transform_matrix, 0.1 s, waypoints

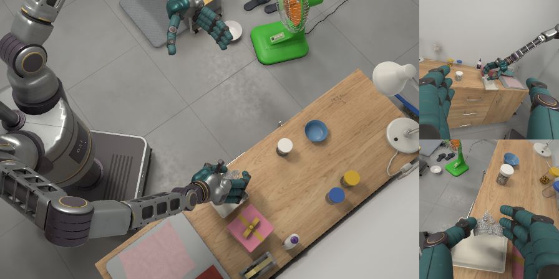R 829 -55 121, 45 47 -76, 85 -49 20, 62, tips 0 -49 231, 37 41 233, 0 41 233, -37 52 235. L 633 405 353, 47 -88 -7, -83 -47 30, 202, tips 0 120 232, 37 -117 234, 0 -117 234, -37 -117 234. Camera 816 -451 1796, -6 31 -95, 99 14 -2
right matrix: 0.273 0.848 0.455 0.829 0.734 -0.489 0.471 -0.055 0.622 0.205 -0.756 0.121; gripper: 0.062; thumb: 0.000 -0.049 0.231; index: 0.037 0.041 0.233; middle: 0.000 0.041 0.233; ring: -0.037 0.052 0.235
left matrix: 0.297 -0.829 0.473 0.633 0.086 -0.470 -0.878 0.405 0.951 0.302 -0.069 0.353; gripper: 0.202; thumb: 0.000 0.120 0.232; index: 0.037 -0.117 0.234; middle: 0.000 -0.117 0.234; ring: -0.037 -0.117 0.234

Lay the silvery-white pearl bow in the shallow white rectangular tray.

right matrix: 0.244 0.873 0.422 0.803 0.739 -0.449 0.502 -0.070 0.628 0.190 -0.755 0.110; gripper: 0.046; thumb: 0.000 -0.040 0.230; ring: -0.037 0.039 0.233
left matrix: 0.297 -0.828 0.475 0.634 0.085 -0.473 -0.877 0.406 0.951 0.301 -0.070 0.352
